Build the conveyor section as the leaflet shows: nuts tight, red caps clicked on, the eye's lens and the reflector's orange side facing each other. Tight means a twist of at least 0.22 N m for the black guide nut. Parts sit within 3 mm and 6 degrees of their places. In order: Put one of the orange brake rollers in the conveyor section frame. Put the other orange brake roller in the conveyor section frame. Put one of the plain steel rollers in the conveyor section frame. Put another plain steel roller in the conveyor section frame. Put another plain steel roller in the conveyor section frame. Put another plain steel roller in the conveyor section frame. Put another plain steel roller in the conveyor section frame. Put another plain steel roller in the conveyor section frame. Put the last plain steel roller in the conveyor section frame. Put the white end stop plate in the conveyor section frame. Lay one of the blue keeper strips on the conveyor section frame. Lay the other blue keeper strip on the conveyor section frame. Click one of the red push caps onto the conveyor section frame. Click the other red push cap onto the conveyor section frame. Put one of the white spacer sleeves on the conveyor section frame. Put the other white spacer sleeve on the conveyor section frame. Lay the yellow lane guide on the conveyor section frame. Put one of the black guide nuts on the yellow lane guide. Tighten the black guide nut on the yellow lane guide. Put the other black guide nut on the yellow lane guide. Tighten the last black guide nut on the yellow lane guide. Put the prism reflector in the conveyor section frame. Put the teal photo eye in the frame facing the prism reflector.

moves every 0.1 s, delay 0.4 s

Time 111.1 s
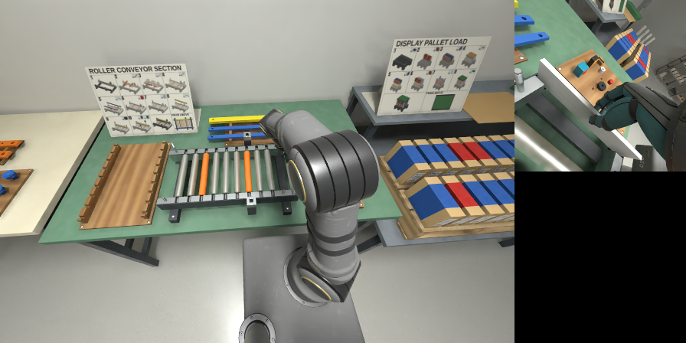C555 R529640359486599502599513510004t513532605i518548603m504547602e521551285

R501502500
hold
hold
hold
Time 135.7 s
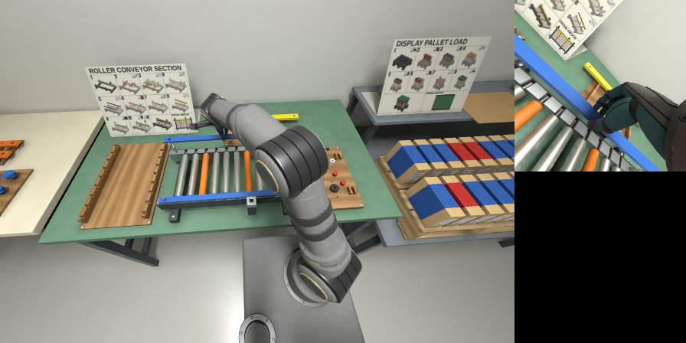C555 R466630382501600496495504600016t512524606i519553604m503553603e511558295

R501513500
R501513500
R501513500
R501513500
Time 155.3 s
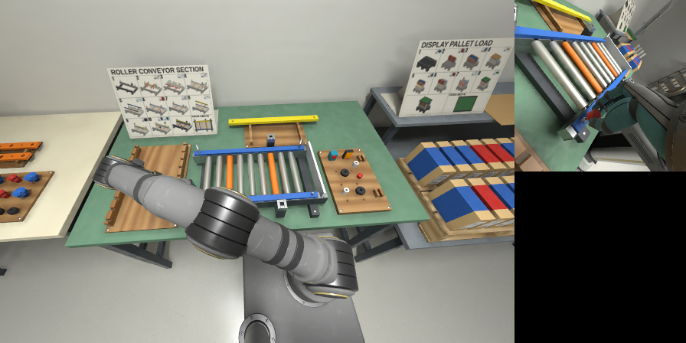C555 R443636320500600500597500525010t511528604i519551605m505550605e486570276

R502517500501500500500
R501514500
R501511500
R501508501
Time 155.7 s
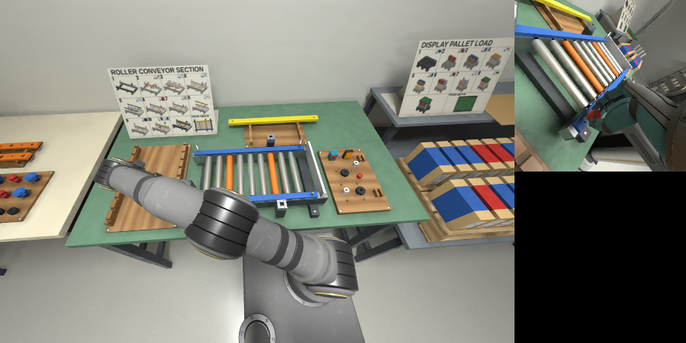C555 R443638320500600501597500525010t511528604i519551605m505550605e486571276

R501506501
R501506501
Rt503518493
hold
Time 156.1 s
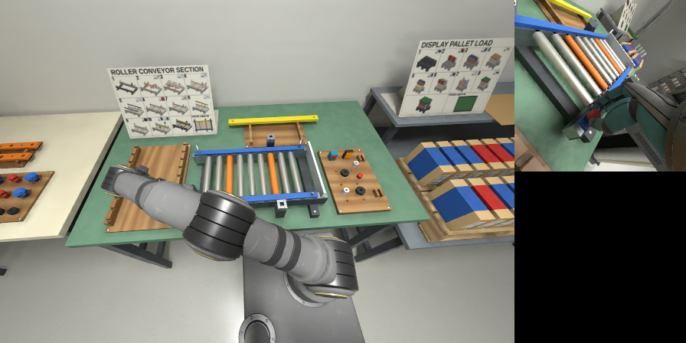C555 R444643320500600501597499525010t511528604i519551605m505550605e485572276

hold
R500502500
R500499500
R500497500
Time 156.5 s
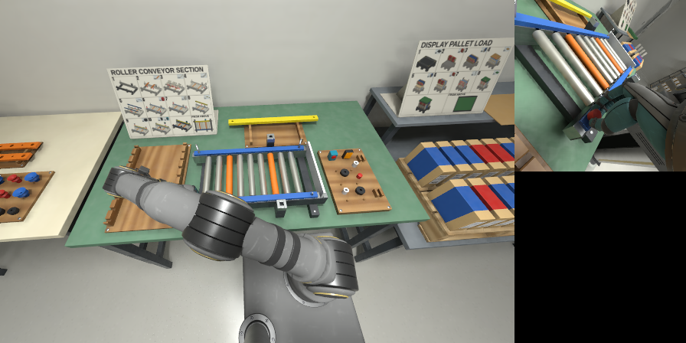C555 R443644320500600502597499525010t511528604i519551605m505550605e484572276

hold
R501497501
hold
hold
Rt502514495i499492497m500494497
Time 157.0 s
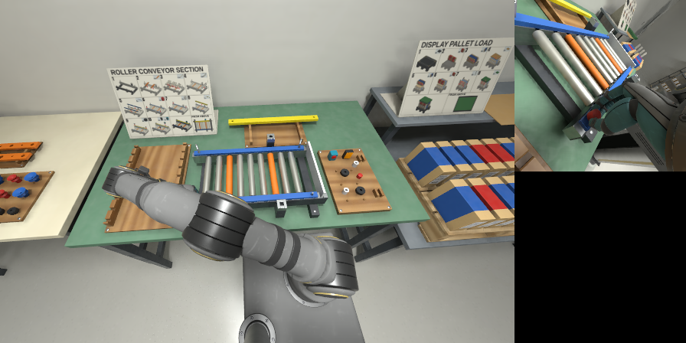C555 R444644320500600502597499525010t512528604i519551605m505550605e484572276

Rt501505499i500497499m500498499
Rt500499500i500501500m500501500
Rt500499500i500501500m500501500
Rt500499500i499502500m500502500
Rt500498500i500502500m500502500
Rt500495500i500506500m500507500
Rt501494500i500506500m500508500
Rt501496500i500504500m500505500
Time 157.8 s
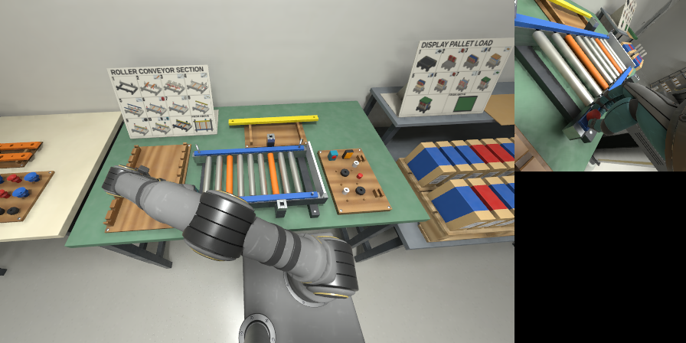C555 R444643320500600501597499525014t512526604i520553605m505551606e485572276

hold
R501498500
R501490500
R504480501500501500500
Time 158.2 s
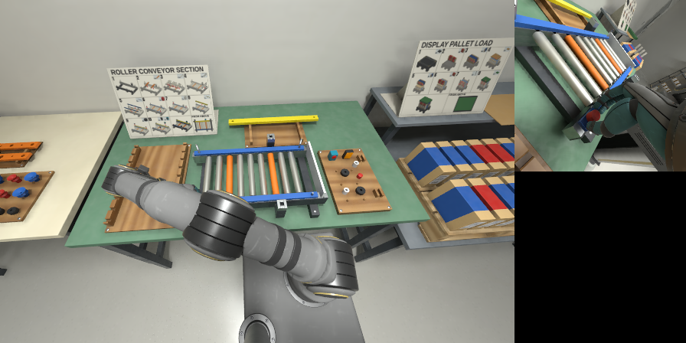C555 R444643320500600502597499525024t512521604i519558605m505557606e485572276

R518471505500503500500
R536468509500507500500
R556471513500510500500
R570477516499513500500
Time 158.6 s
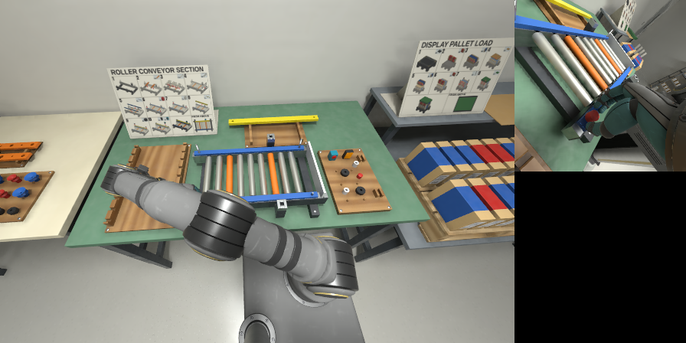C555 R444642320500600501597499525027t512520604i519559605m505559606e485571276

R579485518499515500500
R582490519499516500500
R583495519500516499500
R584497519500516499500
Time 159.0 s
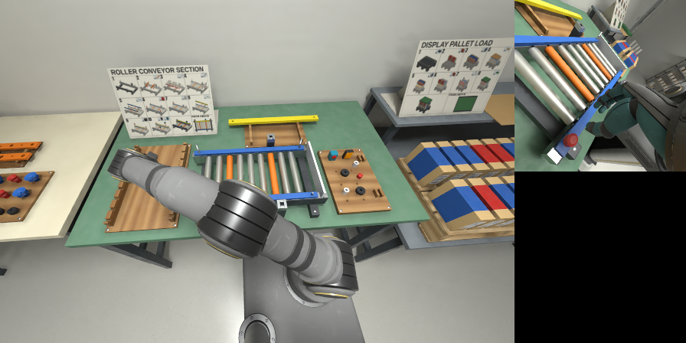C555 R453633322500600502598500519027t512520604i519559605m505559606e492564275

R584500519500516499500
R584501519499516499500
R584503519500516499500
R584504520500516499500
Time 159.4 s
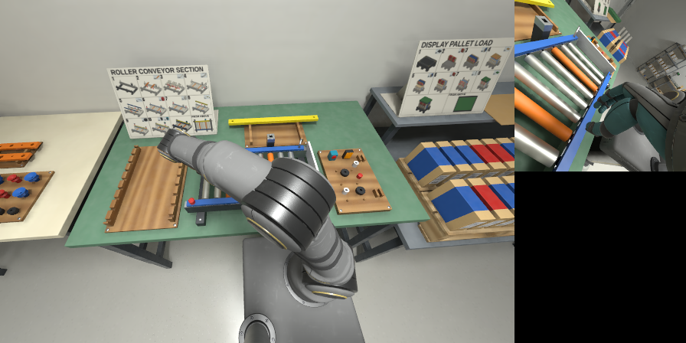C555 R482629329500600501600500499027t512520604i519559605m505559606e507554276

R584506520500515500500
R583507520500515500500
R583508519500515500500
R583509519500516499500
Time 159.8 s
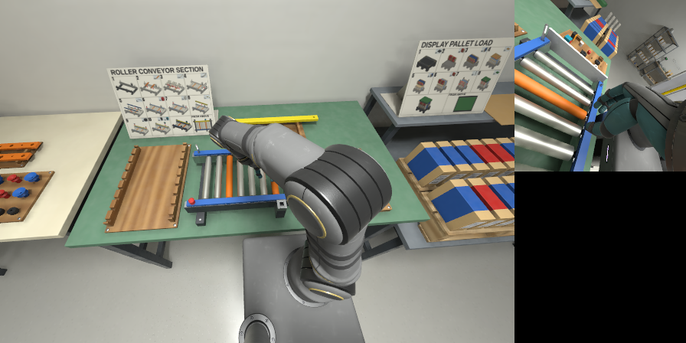C555 R506629334500600500599500484027t512520604i519559605m505559606e520549277

R583510519500516499500e487509526
R583512519500516499500
R583513519500515499500
R583515520501515499500
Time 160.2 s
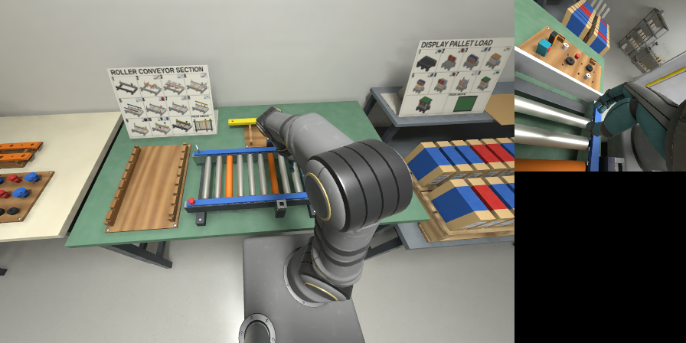C555 R533631341500600500594501466027t512520604i519559605m505559606e525549279

R583517520501515499500
R582520520501515500500
R578524518500514500500
R572528517501513500500
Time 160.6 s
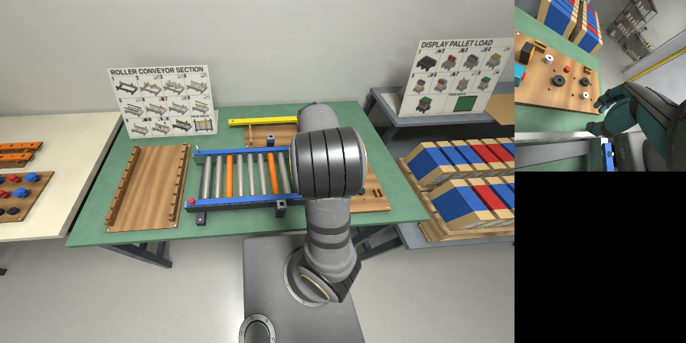C555 R563636347500600499585500448027t512520604i519559605m505559606e521553290

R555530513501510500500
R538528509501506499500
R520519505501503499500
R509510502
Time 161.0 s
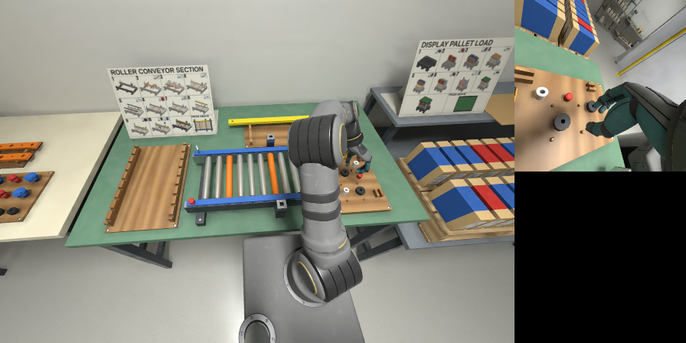C555 R590642353499600499575500434027t512520604i519559605m505559606e524563308

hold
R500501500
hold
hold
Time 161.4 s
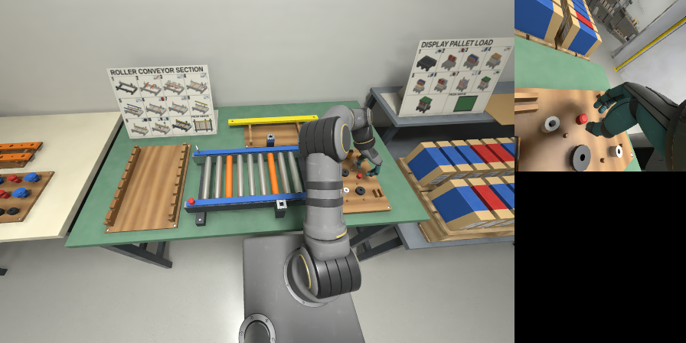C555 R602650356500600500570500428027t512520604i519559605m505559606e532573319

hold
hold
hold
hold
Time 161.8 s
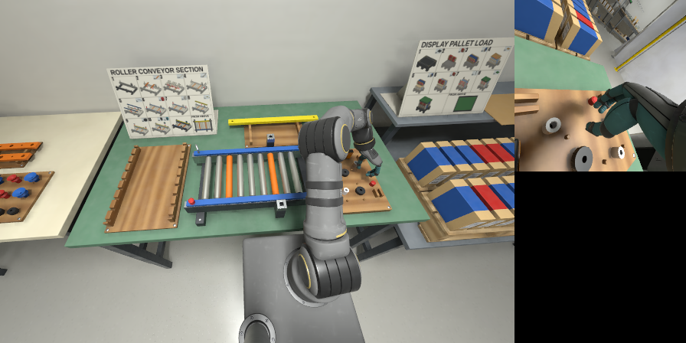C555 R602651356500600500570500428027t512520604i519559605m505559606e533574320

R503495497500495500500
R507490494500489500500
R514488488500481500500
R519490483500474500500
R522496480500470500500
R522501480500469500500
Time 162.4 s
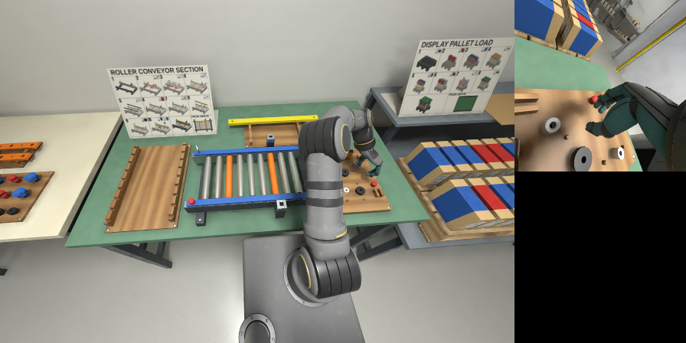C555 R602650356500600500572500430027t512520604i519559605m505559606e533573319

R518508484500475500500
R513511489500482500500
R507510494500490500500
hold
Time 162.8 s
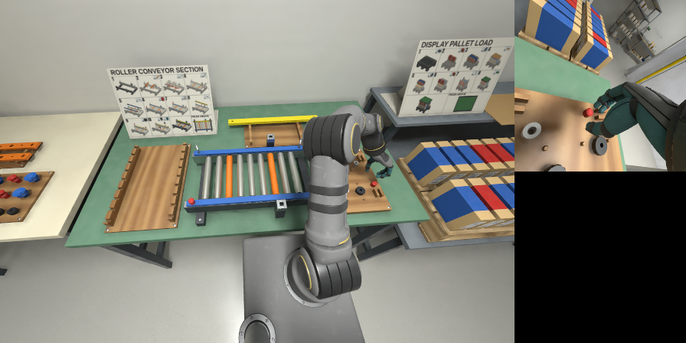C555 R609647350500600500588500453027t512520604i519559605m505559606e532566313

hold
hold
hold
R501506499
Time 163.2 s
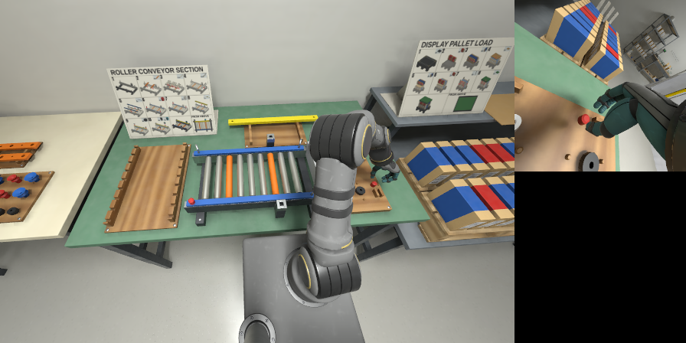C555 R613650347500600500596500472027t512520604i519559605m505559606e534563310

R502513499
R502518499499500499500
R501519500
R500517500
R500515499
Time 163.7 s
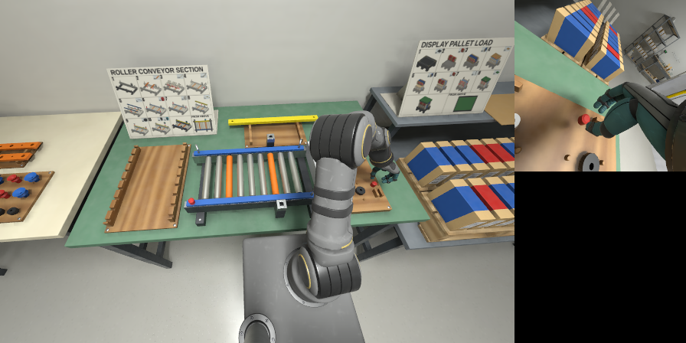C555 R613651346500600500596500473027t512520604i519559605m505559606e534563310

R500510500
hold
R500502500
hold
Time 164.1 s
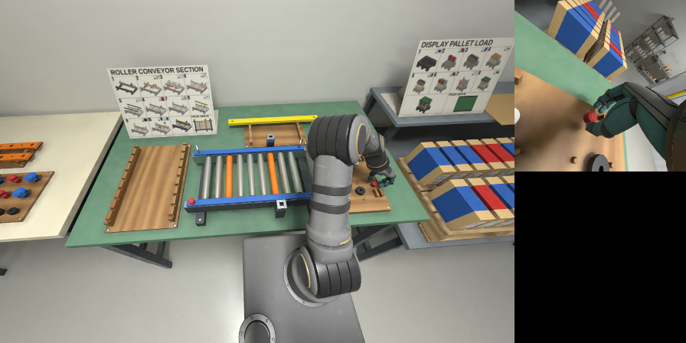C555 R613658346501600499596499473027t512520604i519559605m505559606e535566313

hold
hold
Rt500505500i501495500m500494500
hold
Rt500505500i500495500m500494499
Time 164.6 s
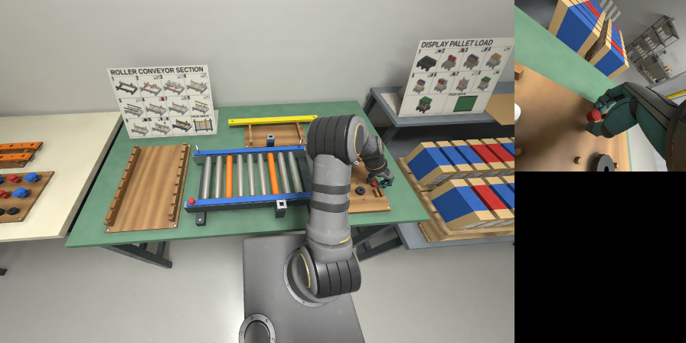C555 R613660346501600499596499473027t512520604i519559605m505559606e535567314

Rt500504500i500494500m500494499
Rt500504500i500495500m500494500
Rt500504500i500494500
R500495501t500504499i499498499m500499499
R500487501t501511496i499495498m500497497
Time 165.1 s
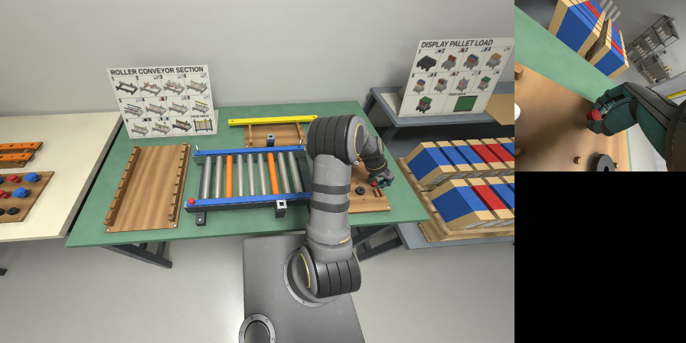C555 R613660346501600499596499473018t513524604i520555605m505554606e535567314

R496477499500502500500t502518494i498492497m499494496
R487469496500505500500t502519493i498491496m499492496
R471464492500511500500i498490497
R454463488500517500500i498489496m500492497
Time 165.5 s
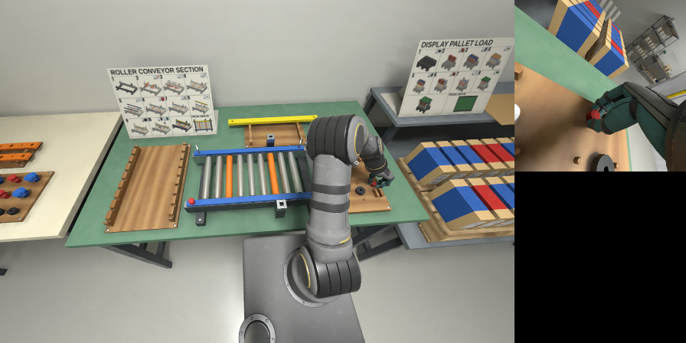C555 R613660346501600499596499473013t512525605i521551606m505550606e535567314

R440464485500522500500
R431466482499525500500e478478460
R427469480499527501500
R425473479499528501500
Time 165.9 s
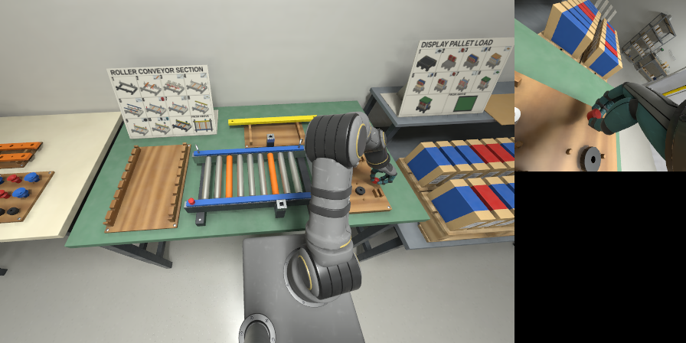C555 R610651345501600500595499468010t512528604i520551605m505549604e532562309

R424477479499529501500
R422481479499529501500
R423488479498529500500
R426496479498528501500
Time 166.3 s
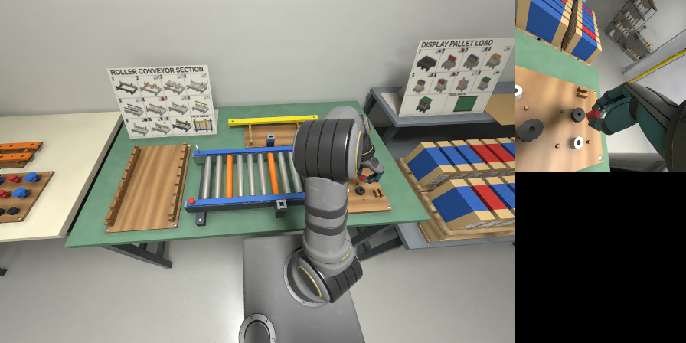C555 R592640340501600500585499448010t512528604i520551605m505549605e524555296

R438507482498524501500
R456515488499517501500
R475517493499510500500
R489513497
